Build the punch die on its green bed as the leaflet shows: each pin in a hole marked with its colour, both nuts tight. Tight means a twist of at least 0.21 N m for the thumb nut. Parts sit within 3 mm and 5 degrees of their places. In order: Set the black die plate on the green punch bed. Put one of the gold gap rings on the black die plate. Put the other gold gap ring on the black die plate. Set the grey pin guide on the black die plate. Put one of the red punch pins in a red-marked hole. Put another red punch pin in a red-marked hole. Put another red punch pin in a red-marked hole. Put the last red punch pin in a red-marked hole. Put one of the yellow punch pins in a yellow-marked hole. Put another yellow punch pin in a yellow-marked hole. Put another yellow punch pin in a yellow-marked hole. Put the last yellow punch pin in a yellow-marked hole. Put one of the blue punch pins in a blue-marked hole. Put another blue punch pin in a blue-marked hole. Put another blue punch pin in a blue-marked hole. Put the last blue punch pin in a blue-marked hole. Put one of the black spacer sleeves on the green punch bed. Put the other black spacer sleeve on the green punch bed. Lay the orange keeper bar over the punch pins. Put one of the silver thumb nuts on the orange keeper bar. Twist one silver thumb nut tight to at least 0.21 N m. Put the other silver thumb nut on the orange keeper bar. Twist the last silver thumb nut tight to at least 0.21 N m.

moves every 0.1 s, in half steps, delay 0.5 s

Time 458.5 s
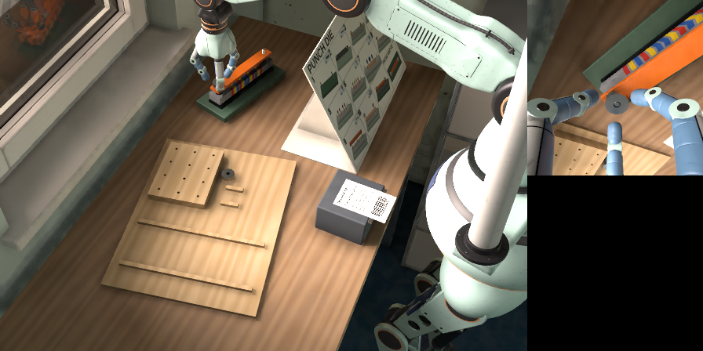C548 R475755563499600500596501471042t500471646i525514647m475514646e545661520

R509510442499406499500
R507512443499406499500
R507512446500406500500
R507514446499406501500
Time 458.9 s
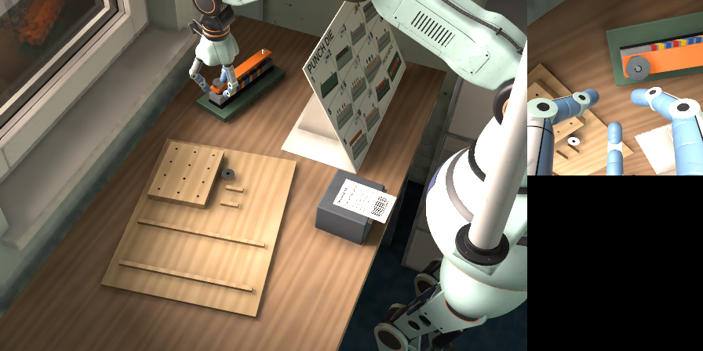C548 R477752550499600501596501527042t500471646i525514647m475514646e545649514

R507514446497406500500
R507516446499406499500
R507518449499406499500
R507518446499406499500
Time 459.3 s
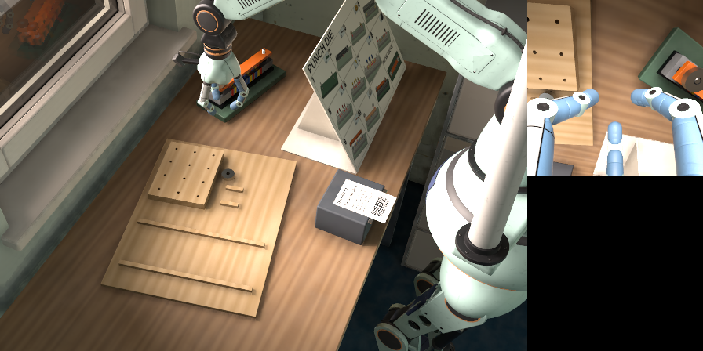C548 R479754538500600500562500579042t500471646i525514647m475514646e545644508

R507522443499406501500
R509526439499404501500
R509530445500412500500
R506532450499424499500
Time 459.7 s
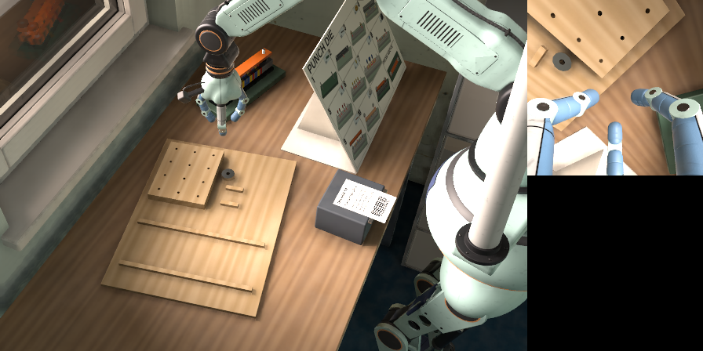C548 R480758525500600500487500599042t500471646i525514647m475514646e544641502

R505534463499438499500
R505532477500456500500
R504524487499474501500
R500508494499490501500
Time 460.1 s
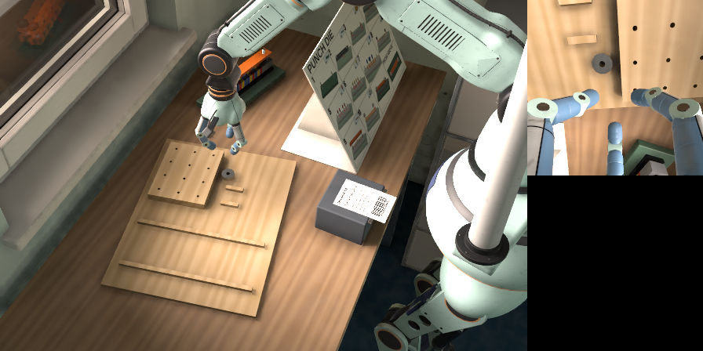C548 R482763513500600500425500566042t500471646i525514647m475514646e543640497

hold
hold
R500510503t500502500i498499500m501499500
R500520506t500504499i495497498m504498499
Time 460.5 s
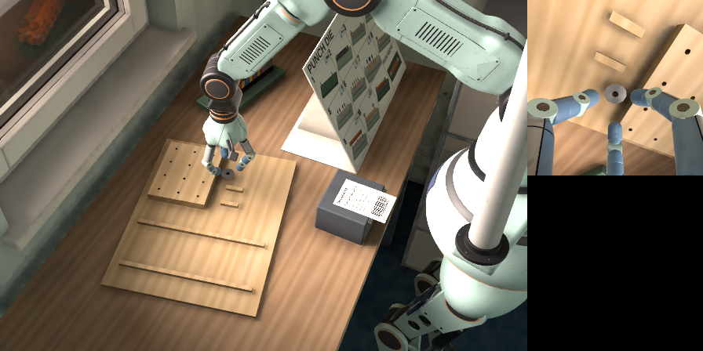C548 R483770504500600500403500525042t500471646i525514647m475514646e540643493

R499522504t500514495i482490492m517490493
R499518501t500504499i495497498m505497499
R500514500t500512495i485492493m515492493
R503514500t500494503i508505505m493504504
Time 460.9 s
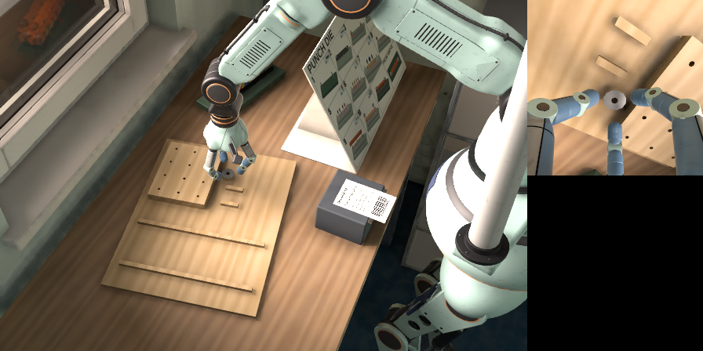C548 R483771504500600500402500520042t500471646i525514647m475514646e540643493

Rt500493504i510506506
Rt500492504i512507506m490506505
Ri510505504
R499502499501500499500t500500499m497503501
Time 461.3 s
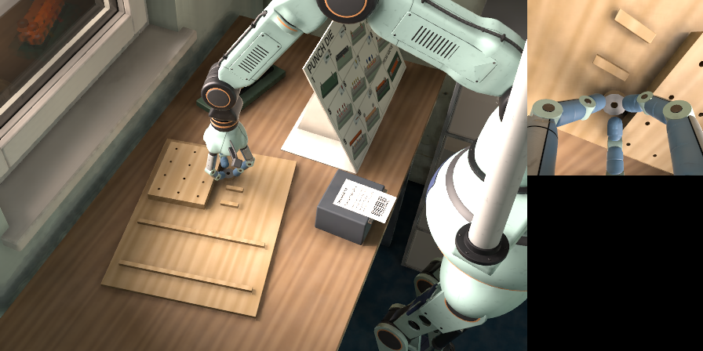C548 R483775504500600500402500520020t500480644i514508642m485508643e539646493

R497504500t500501500m497503501
R497504500
Rt500505500i497499501m504499501
Rt500506500i495498500m504499500
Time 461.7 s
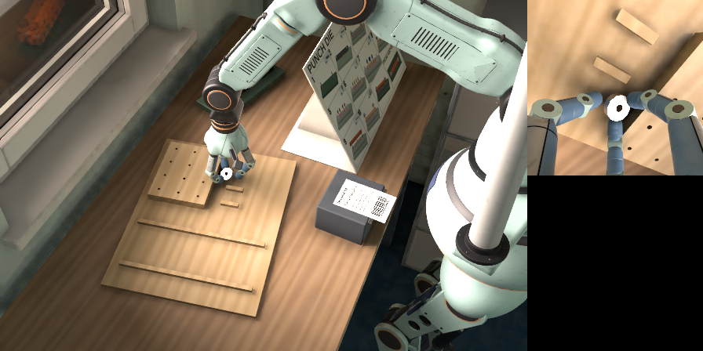C548 R484776504500600500402500520033t500474647i521512647m480511646e538647494

Rt500506500i494498500m505498500
Ri493498499
Rt500500499i494498499m502500499
Ri494497499
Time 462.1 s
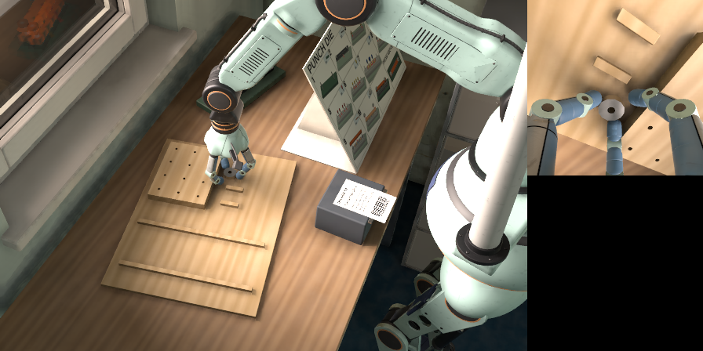C548 R484776504500600500402500520035t500474647i523512647m478512647e538647493

Rt500506498i496498498m505498498
Rt500511497i492495496m511495496
Rt500514495i487493493m516493493
Ri487492493m516492493
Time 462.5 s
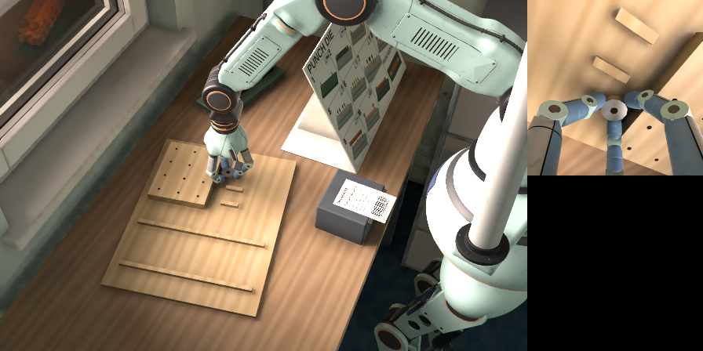C548 R483776504500600500402500520027t500479648i519510647m480510647e538647493

Rm515492493
R499500499
R496484502499498499500
R492464506500494500500
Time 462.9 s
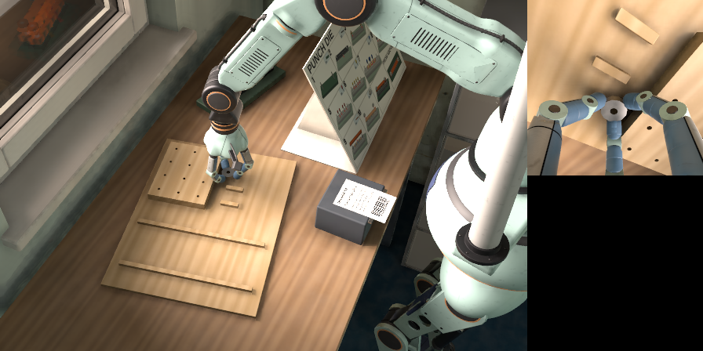C548 R483776504500600500402500520024t500480647i516510647m481510647e538647493

R481442520499480501500
R473428537499466501500
R472422561499454499500
R475422581499444499500
R485432597500438500500m513490493
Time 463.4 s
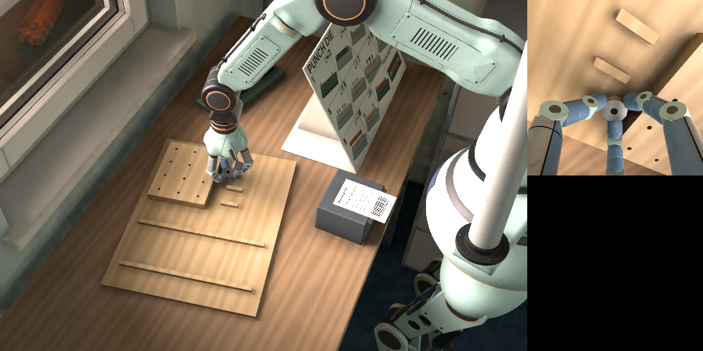C548 R483775504501600500402501520023t500480647i516510646m482510646e538647493

R495442603500434500500
R501452609500428500500
R508460616500424500500
R514472616500422500500
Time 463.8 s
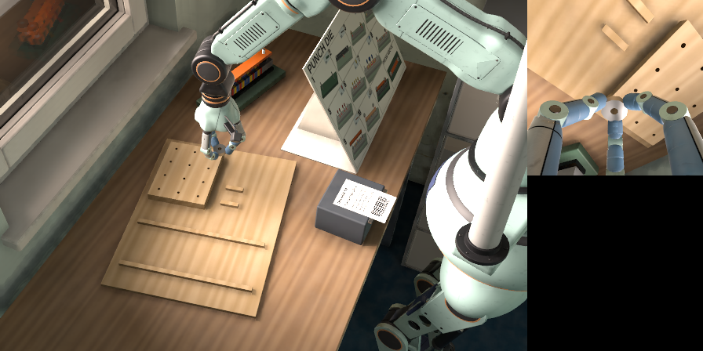C548 R478761512500600500400500497023t500480647i516509646m482510646e542642496

R519478616500422500500
R525484615501422501500
R529490617500424503500
R534496618499424501500
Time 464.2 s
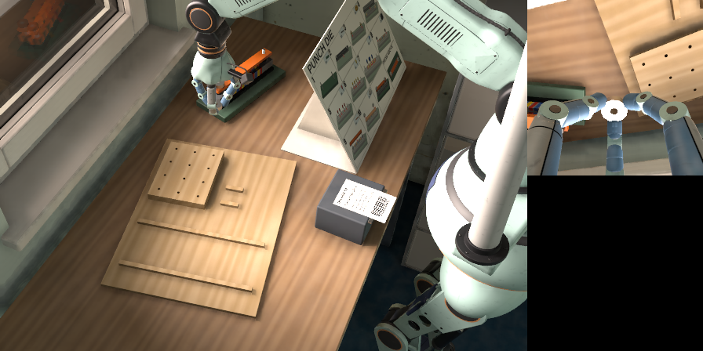C548 R476747534500600499414500449023t500480647i516510646m482510646e546641506

R539504615500428500500i488491494
R548516609501432501500
R556524601501438501500
R560534577501448501500
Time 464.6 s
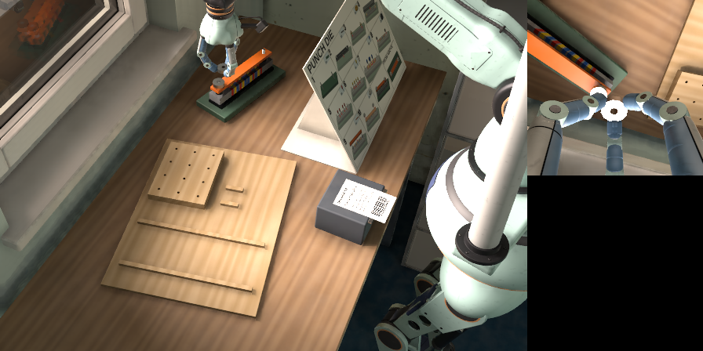C548 R480742560500600500455500410023t500480647i516510646m482510646e549647518

R558542550500458500500
R547540523500470500500
R534532505503482500500
R518516498503492500500
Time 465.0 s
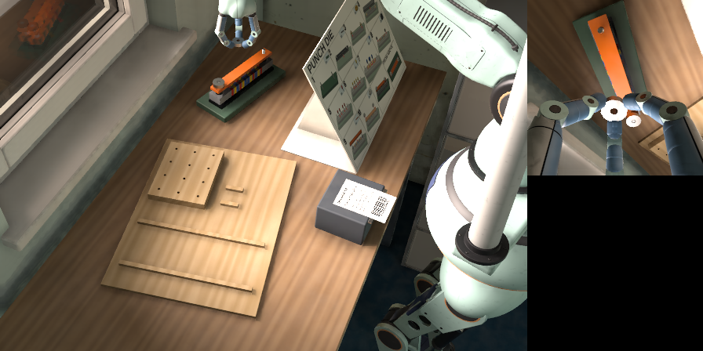C548 R489743584500600499508499400023t500480647i516509646m482510646e553659531

hold
R499498499500500500500
hold
R500500500
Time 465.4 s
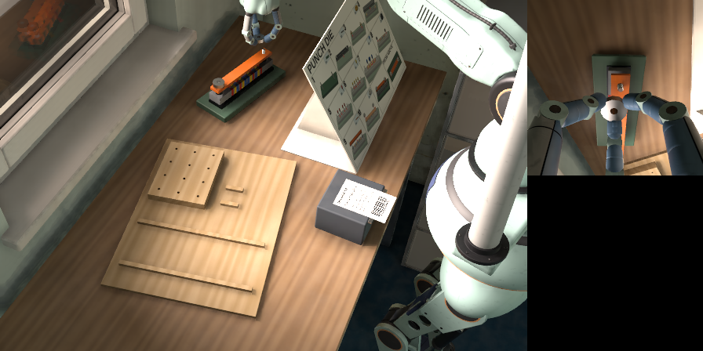C548 R501751597500600499539499408023t500480647i516509646m482510646e558662538

hold
hold
R499500501
R497504503
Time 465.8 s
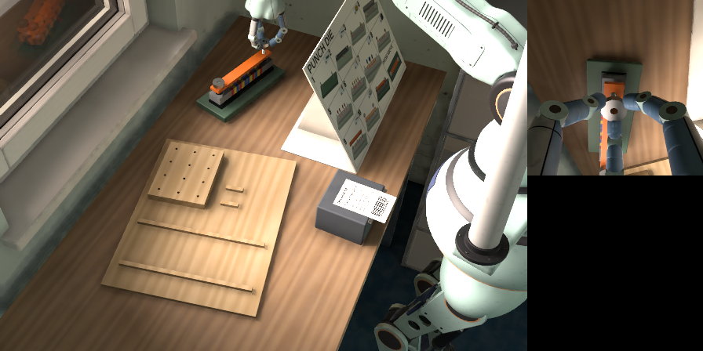C548 R503753596500600500543500409023t500480647i516509646m482510646e559660538

R500508503
R501512501
R500512500
R500512500
R500510500
R500510500i489490493m513489493
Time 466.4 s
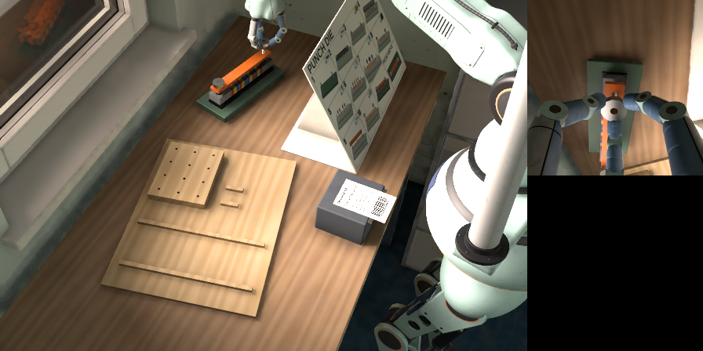C548 R503753597500600500542500409023t500480647i516509646m482510646e559661538

R500512500
R500498500
hold
hold
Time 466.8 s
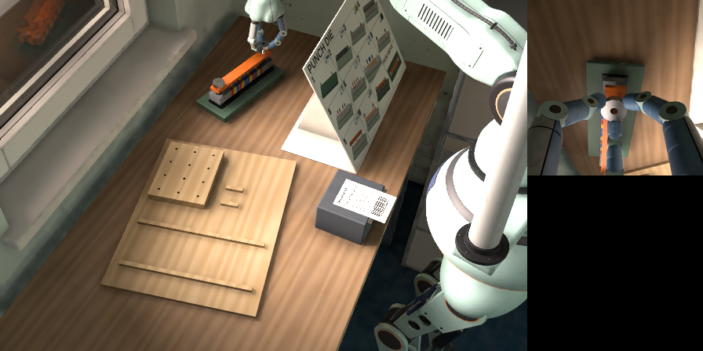C548 R503756597500600500542500409023t500480647i516509646m482510646e559663538

Rt500514494i490492495m511490494
hold
hold
R500502497
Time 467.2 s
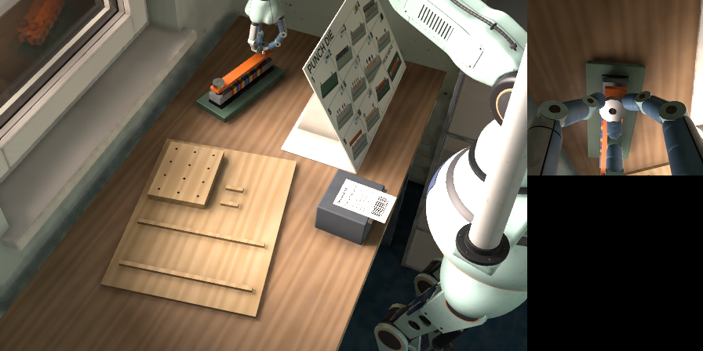C548 R503756597500600500542500409022t500479647i516508646m483509646e559663538

R498502496
R500502497
R503502500
R504500501
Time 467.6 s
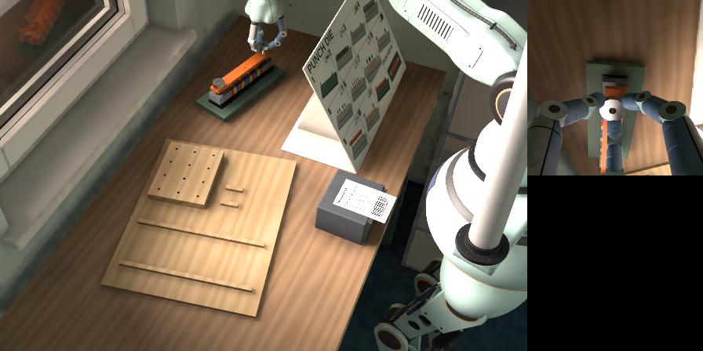C548 R503756597500600500542500409023t500479647i516508646m482509646e559663538

R503498503
R502500504
R500500506
Ri492492495m512489493
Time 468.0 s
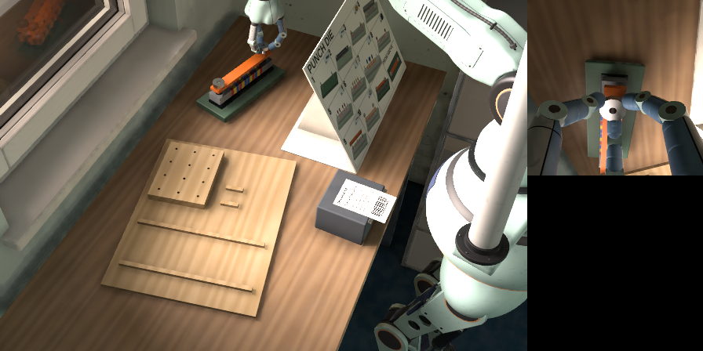C548 R503757596500600500542500409023t500479647i516508646m482509646e558663538

R496500504
hold
R497500500
hold
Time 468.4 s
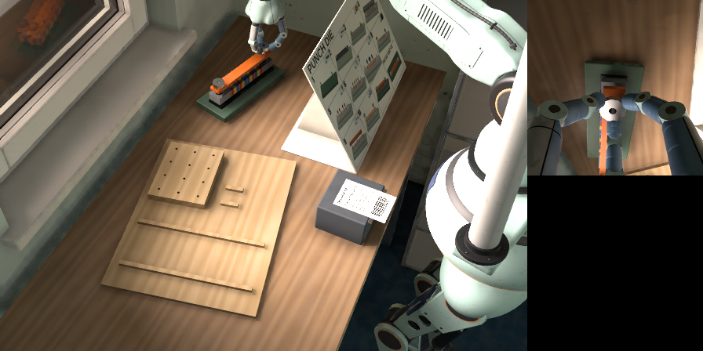C548 R503757597500600500543500409023t500479647i515509646m482509647e559662538

R499500499
R500500500
R501500501
hold
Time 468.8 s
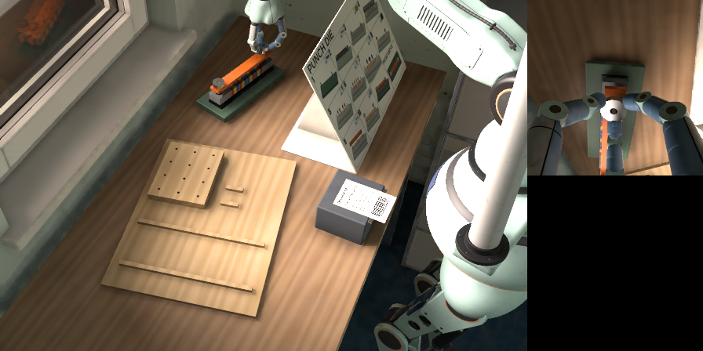C548 R503757597500600500542499409023t500480647i516509646m482510647e558664538

hold
hold
R501504501
R501508501
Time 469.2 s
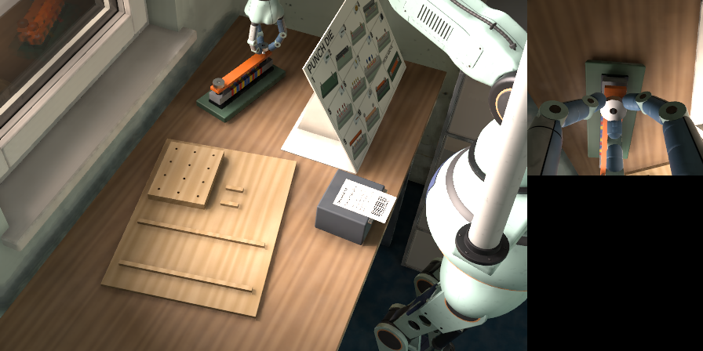C548 R503757597500600500542500409023t500480647i516509646m482510647e558663538

R499512501
R499512501
R500500500
R501498501
hold
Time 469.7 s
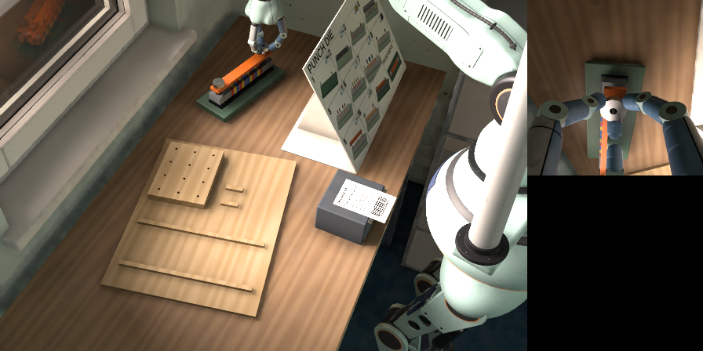C548 R503757597500600500542500409023t500480647i516509646m482510647e559663538

Ri493490495
hold
hold
R500500503500506500500
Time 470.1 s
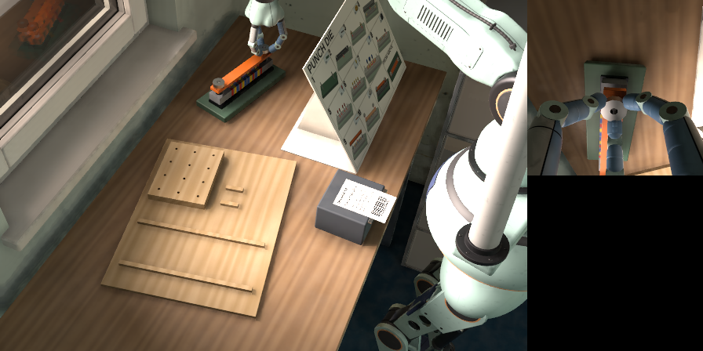C548 R503758596500600500542500409023t500480647i516510646m482510647e558664538

R500498503500542500500t499516492i489489493m515485490
R501498501500582500500t499518492i488488493
R500500500501600499500t499517492m515484490
R499500501501604499500t499516493
R499498501501604499500t499516493
R499498501500606500500
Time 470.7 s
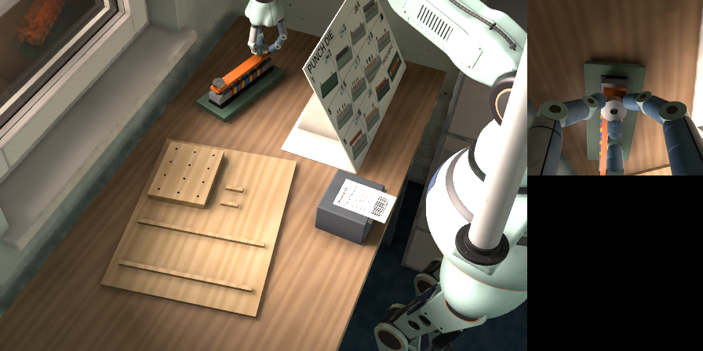C548 R503758596500600500541500409023t500480647i516509646m482510647e558664538

R499500501500606500500
R499500501501604499500
R499500501501604499500
R499500501500604500500
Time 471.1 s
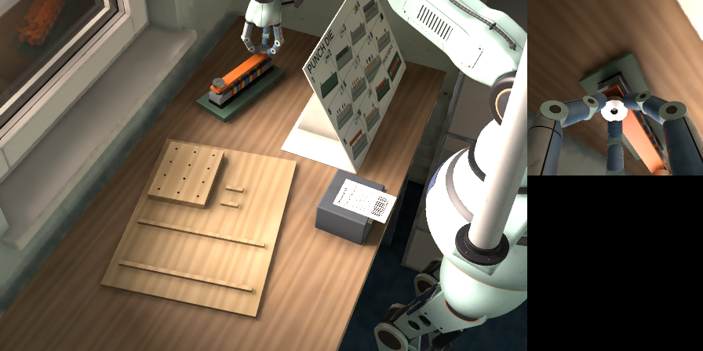C548 R503758596500600500476500403023t500481647i516509647m482510647e558663538

R499500501500604500500
R499500501500602500500
R499500501501604499500i487490492m513484490
R500500503501604499500
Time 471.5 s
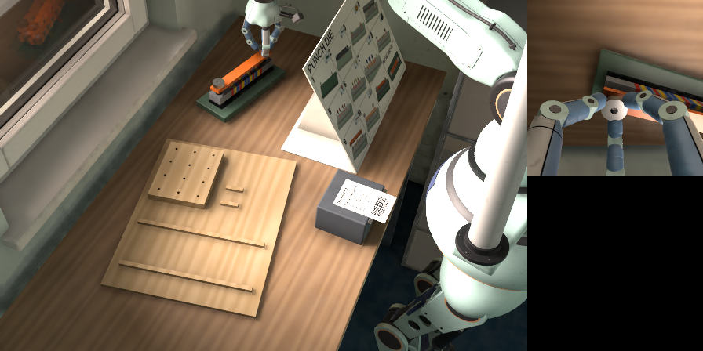C548 R502758596500600500415500447023t500480647i517509647m483510647e558664538

R500500503500602500500
R500500503500604500500
R500500503501604499500
R500500503501602499500
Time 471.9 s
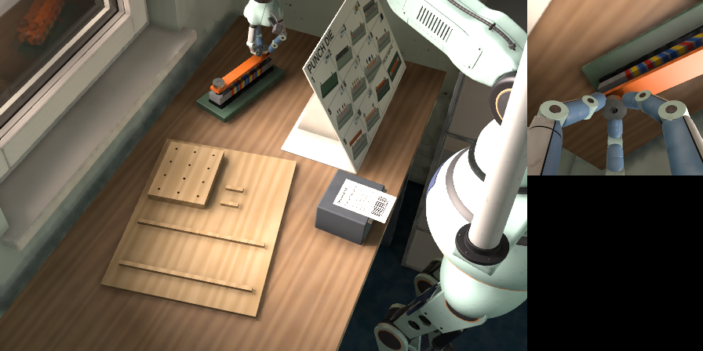C548 R502758596500600500402500522023t500480647i517508647m483509646e558664538

R500500503501602501500
R500498503501602501500
R500498503501602499500
R500500503501602499500
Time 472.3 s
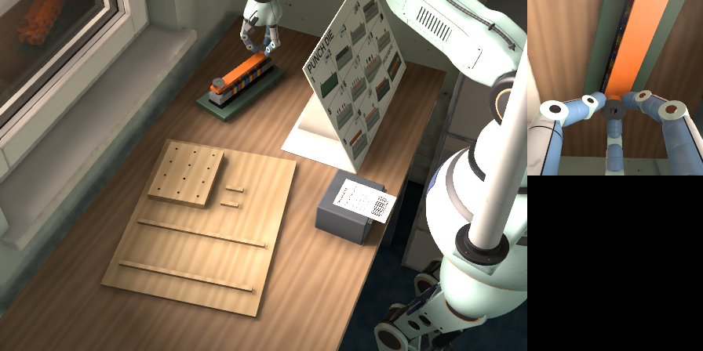C548 R502758597500600499438500578023t500480647i517508646m483509646e558665538

R500500503501602499500
R500498503501602499500
R501500501501604499500t499518491i489490493
R501500501503604500500
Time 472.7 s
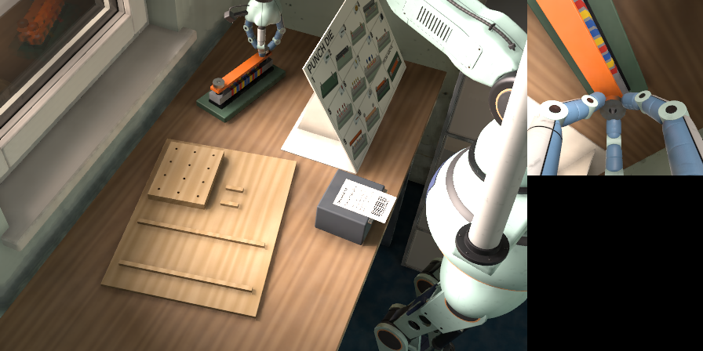C548 R502758597500600500519501598023t500479647i516508646m482508646e558665539

R500498500501602499500
R500498500501604499500
R500500500501604499500t499517492i490489494
R500498500501598499500
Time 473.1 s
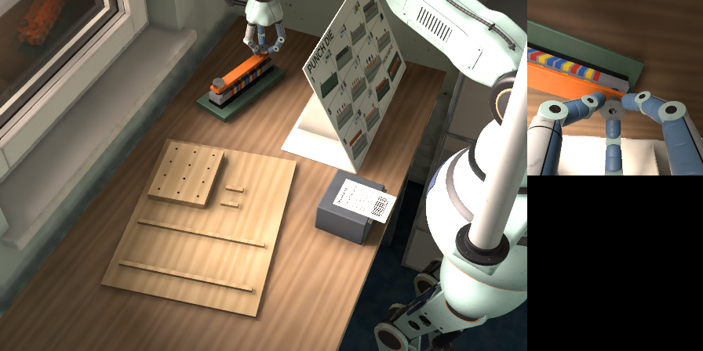C548 R503758597500600499582500557023t500479647i515508646m481508647e558665539

R499498501500560500500
R500500503500522500500
hold
hold
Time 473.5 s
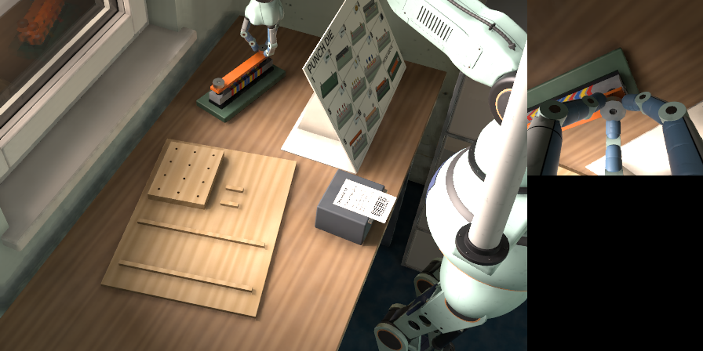C548 R503758597500600500599500484023t500480647i515509646m481508647e558664539

R500500500500500500500
hold
Rt499517492i491488493m516485490
hold
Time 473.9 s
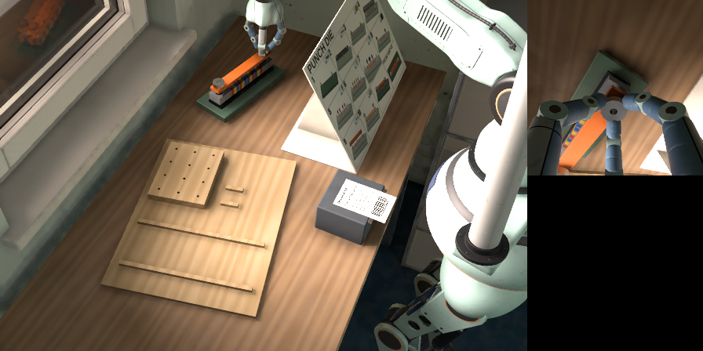C548 R503758597500600500581500441023t500480647i515509646m481509647e558664539

R500500500500500500500
hold
hold
hold
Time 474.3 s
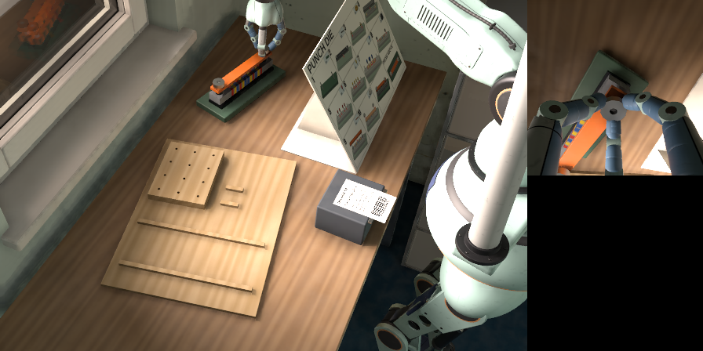C548 R503758597500600500580500441023t500480647i516509646m481509647e558664538

Rt499516492i490491494m516487490
R499500501500496500500t500508497i496495497m508493496
R500498503500486500500t500499500i501500500m499500500
R500498503500452500500t500497500i502501500m498501500
R499500501500416500500t500496500i504501500m497502500
R500502500500398500500t500496500m498502500
R500500500499398501500i503501500
R500500500499396501500i502501500
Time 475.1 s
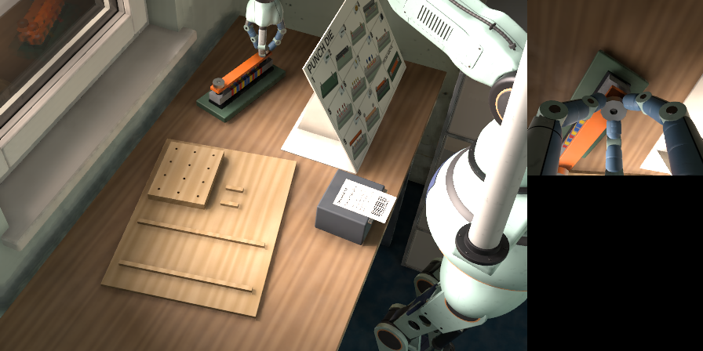C548 R503758597500600500581500441023t500480647i516510646m481509647e558664538

R500500500500396500500i502501500m500501500
R499500499500394500500m501501499
R499500499499394501500i501501500
R501500499499396501500
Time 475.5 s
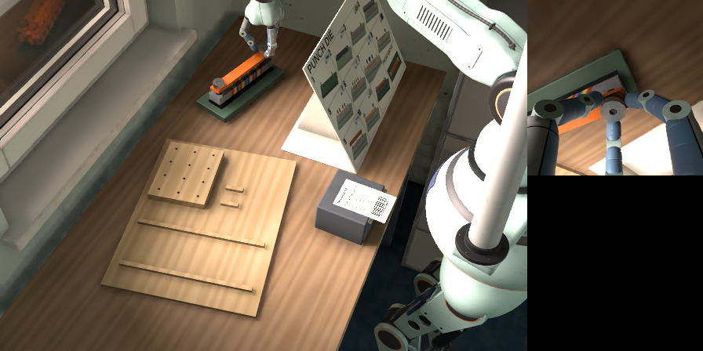C548 R503758597500600500600500501032t500475647i519511646m478511647e558664538

R501500499499396501500
R500500500500396500500
R499500501500396500500
R500500500499396501500
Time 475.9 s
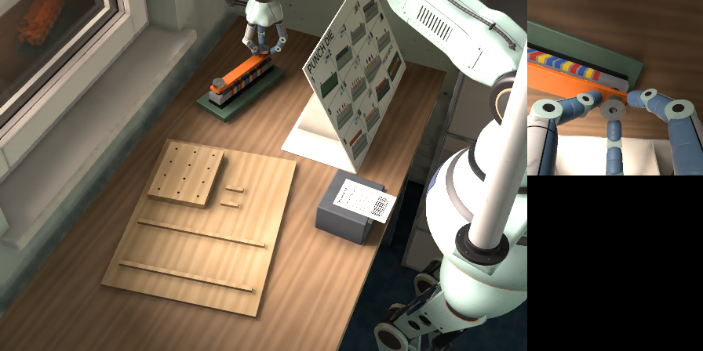C548 R503758597500600500570500571034t500475647i521512646m478512647e558664538

R500500500499396501500
R500500500500396500500
R499500499500394500500
R499500499499394501500
